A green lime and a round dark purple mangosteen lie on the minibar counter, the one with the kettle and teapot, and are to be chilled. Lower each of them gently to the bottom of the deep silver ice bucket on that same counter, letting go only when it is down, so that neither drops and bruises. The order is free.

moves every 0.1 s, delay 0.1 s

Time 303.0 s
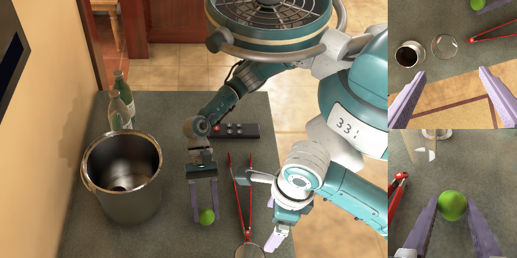C550 R510724367511559420401500487040e540683457 L539678338494599508519493598080e592634315

R500479500
R500488500
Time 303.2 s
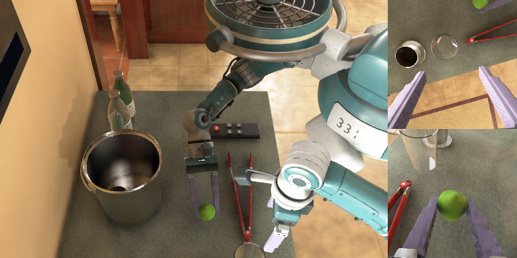C550 R510720367511559420401500486040e539681458 L539678338494599508519493598080e592634315

hold
hold
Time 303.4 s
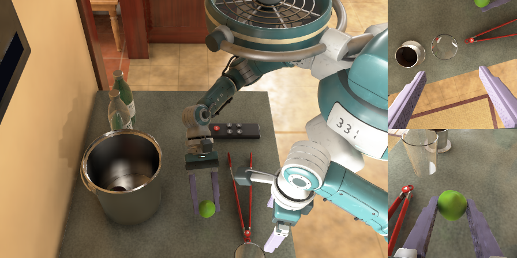C550 R510718367511559420401500486040e539681458 L539678338494599508519493598080e592634315

hold
R498491501501502500500e501499501
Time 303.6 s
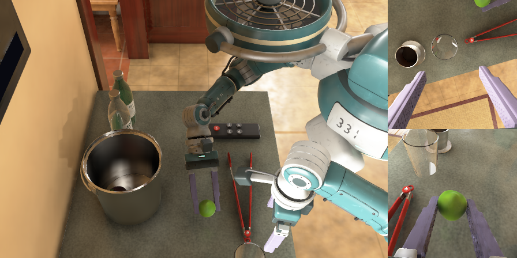C550 R510719367511559420401500486040e539681458 L539678338494599508518493598080e592634315

R496480502501504499500
R492466504502506497500
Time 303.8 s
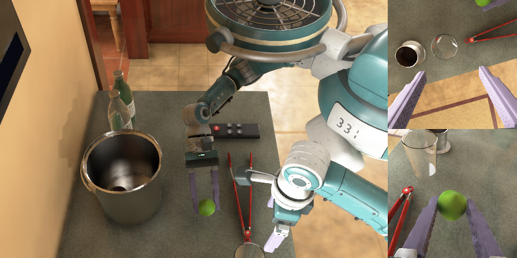C550 R509715368509559420401501489040e539680459 L539678338494599508519493598080e592634315

R489457507503509496500
R486451508504513496500
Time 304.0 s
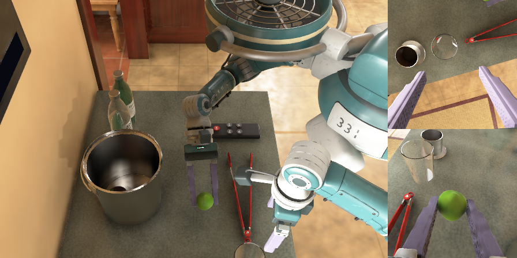C550 R506704370504562421400504498040e536677461 L538678338494599508519493598080e592634315

R485453508504516496500
R483458508503518497500
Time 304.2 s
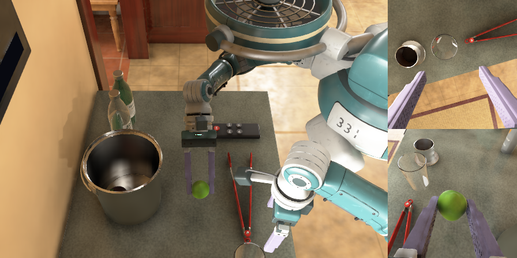C550 R504696371499564423400506507040e533673463 L539678338494599508519493598080e592634315

R481463508503519498500
R481471507502519498500
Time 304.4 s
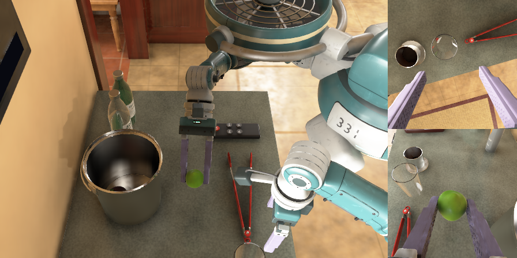C550 R500689373489565425402507520040e530670464 L539678338494599508519493598080e592634315

R479477507502519499500
R478482508502519499500
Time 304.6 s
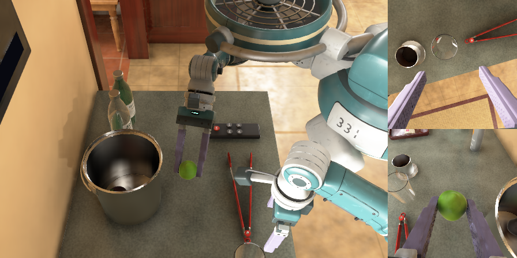C550 R496684374480567428406508533040e528667463 L539678338494599508518493598080e592634315

R477486509503519499500
R476490509503520500500e489492494
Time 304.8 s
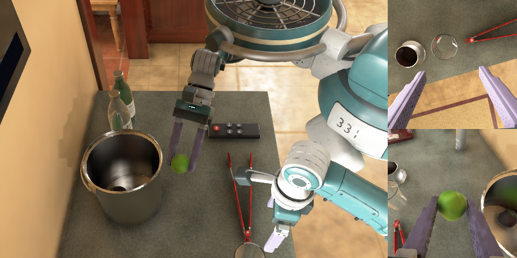C550 R490680377469569434413507549040e526665463 L538678338494599508519493598080e592634315

R475492509502520500500
R474494510502519500500
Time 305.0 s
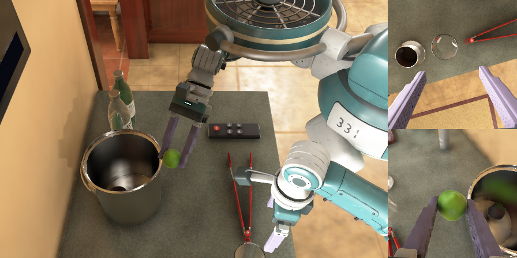C550 R486679378462569439419507558040e523664461 L539678338494599508519493598080e592634315

R473497511503519500500
R472499511503519500500
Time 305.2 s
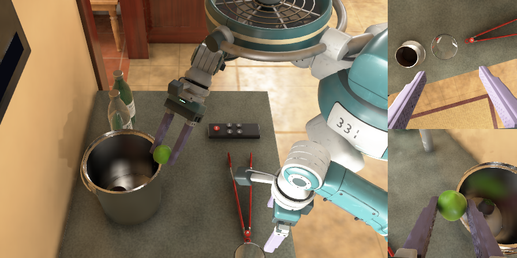C550 R481678380454571446427505569040e521661460 L538678338494599508519493598080e592634315

R472500511503519500500
R471501512503520500500
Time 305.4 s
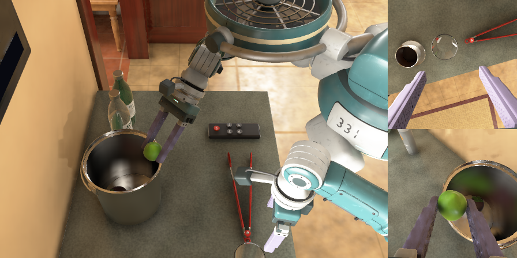C550 R475678383448572454438504578040e519660458 L539678338494599508519493598080e592634315

R472503511503519500500
R474504510503517500500
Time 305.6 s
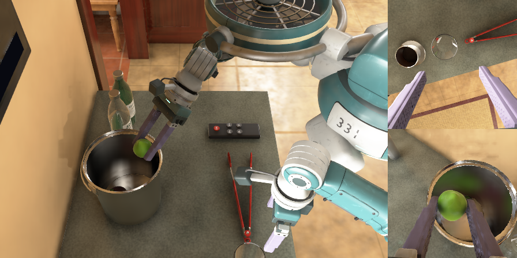C550 R469679385442573463449502586040e517660455 L539678338494599508519493598080e592634315

R478505509503514500500
R484505507502511500500
